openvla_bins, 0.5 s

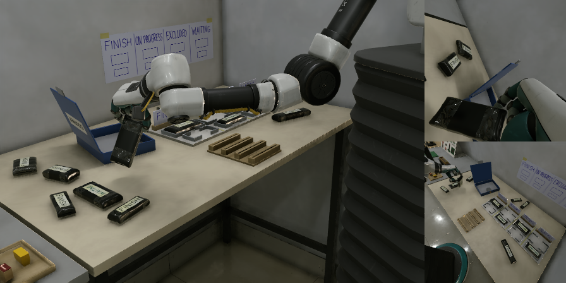R -190 -42 1030, -3 61 79, -91 -35 23, 31, tips 13 15 124, 14 78 125, 6 45 63, -10 43 56, -22 42 51. Base. Camera 476, -3 -93 -37

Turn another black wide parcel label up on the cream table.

147 121 152 175 108 95 43 129 128 128 128 128 128 128 128 128 128 128 128 128 128 128 128 128 128
